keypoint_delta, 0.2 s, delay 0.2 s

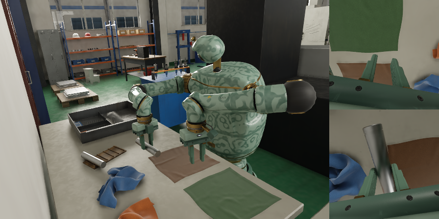R -113 478 900, -1 100 1, 80 0 60, 32. L 91 438 696, 0 100 0, -96 1 -29, 30. Base. Camera 570, -2 32 95, 100 7 0

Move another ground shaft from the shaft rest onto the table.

R545512480508500507495500489 L500500500 B500500500
